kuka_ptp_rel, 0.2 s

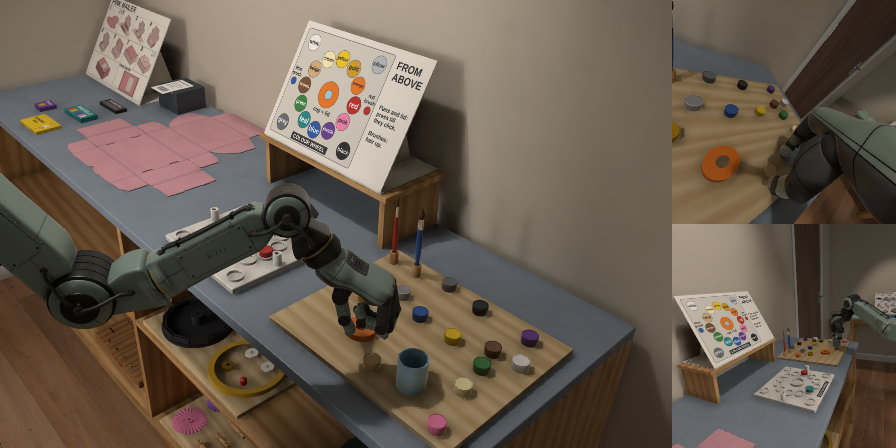R joints 40 28 89 -12 -80 17, 581 -452 91, 2 -2 -100, 52 -86 3, 22, tips 20 27 149, 20 85 150, 8 52 89, -13 49 80. Torso joints 560. Base. Camera -131 -1004 831, 64 57 -51, 67 -74 2

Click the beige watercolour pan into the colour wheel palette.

PTP_REL {A1 0.91, A2 0.63, A3 -2.82, A4 0.25, A5 1.81, A6 0.53}
GRIP(22.0)
